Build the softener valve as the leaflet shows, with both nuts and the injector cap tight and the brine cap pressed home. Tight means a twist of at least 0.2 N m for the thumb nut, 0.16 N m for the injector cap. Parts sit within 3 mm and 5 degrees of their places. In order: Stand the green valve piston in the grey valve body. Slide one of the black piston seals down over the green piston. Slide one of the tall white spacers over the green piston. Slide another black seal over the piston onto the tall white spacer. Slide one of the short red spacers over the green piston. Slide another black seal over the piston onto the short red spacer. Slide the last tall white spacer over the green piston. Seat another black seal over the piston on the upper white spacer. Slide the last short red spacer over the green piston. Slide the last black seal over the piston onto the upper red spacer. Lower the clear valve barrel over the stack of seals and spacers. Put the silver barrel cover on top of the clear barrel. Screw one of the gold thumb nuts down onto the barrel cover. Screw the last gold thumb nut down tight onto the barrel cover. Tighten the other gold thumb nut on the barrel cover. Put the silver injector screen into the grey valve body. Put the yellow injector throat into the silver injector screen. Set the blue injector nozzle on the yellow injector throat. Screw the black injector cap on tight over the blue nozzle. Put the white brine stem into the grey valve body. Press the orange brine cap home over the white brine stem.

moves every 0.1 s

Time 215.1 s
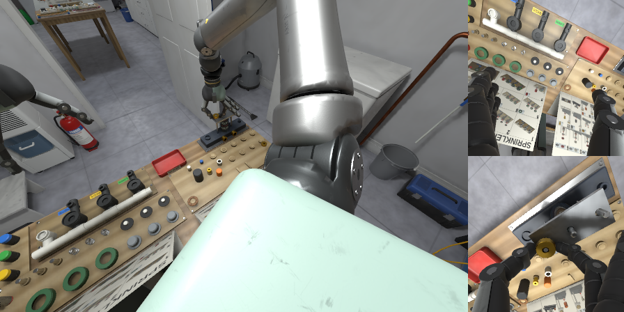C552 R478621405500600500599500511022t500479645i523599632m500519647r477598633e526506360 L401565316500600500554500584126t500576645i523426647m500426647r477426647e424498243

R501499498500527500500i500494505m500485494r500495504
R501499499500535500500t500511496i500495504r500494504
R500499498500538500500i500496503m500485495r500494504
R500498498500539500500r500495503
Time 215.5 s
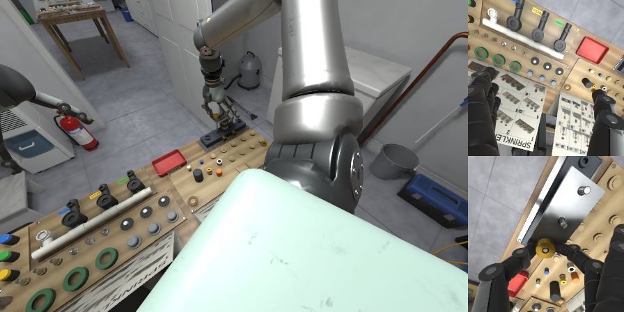C552 R478621405500600499595500470021t500479645i523592638m500518646r477592637e529509361 L401565316500600500554500584126t500576645i523426647m500426647r477426647e424498243

R501499498500539500500i500497502r500493504e506513506
R501499498500539500500
R501498498500539499500r500493504
R501499498500539499500i500499500r500494503
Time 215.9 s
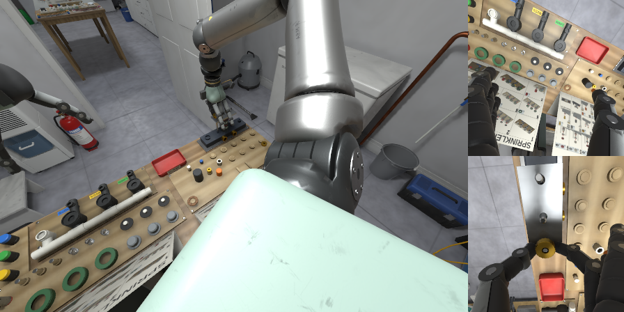C552 R478621405500600499556500417021t500479645i523589640m500518646r477585642e532513363 L401565316500600500554500584126t500576645i523426647m500426647r477426647e425498243

R500499498500538500500
R500499498500539500500i500498501r500496502
R501499498500539500500i500495503r500496502
R501498498500539500500
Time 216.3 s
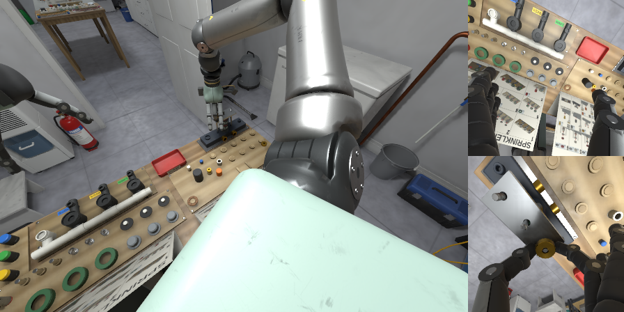C552 R478621405500600500501500400021t500479645i523587641m500518646r477580644e534517365 L401565316500600500554500584126t500576645i523426647m500426647r477426647e425498243

R501498498500539500500
R501499498500539500500
R501499498500539500500
R501498498500539500500
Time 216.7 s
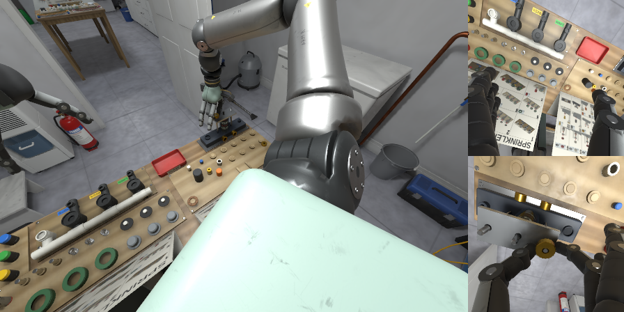C552 R478621405499600500444499417021t500479645i523583643m500518646r477578645e536520366 L401565316500600500554500584126t500576645i523426647m500426647r477426647e425498243

R501499498500539500500
R501499498500539500500
R500498498500538500500
R500498498500538500500e499509504
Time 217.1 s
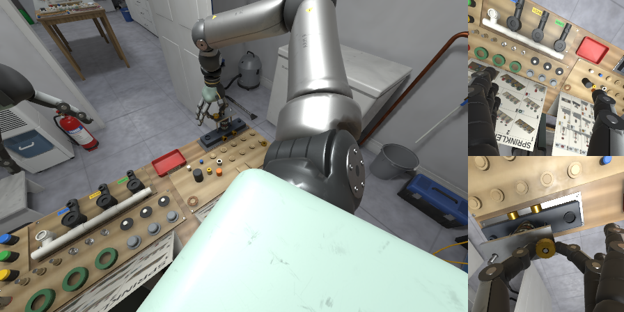C552 R478621405499600500410499455021t500479644i523583643m500518646r477578645e537523367 L401565316500600500554500584126t500576645i523426647m500426647r477426647e425498243

R500498498500539500500
R500498498500539500500e495499500
R500498497500539500500
R500498497500539500500
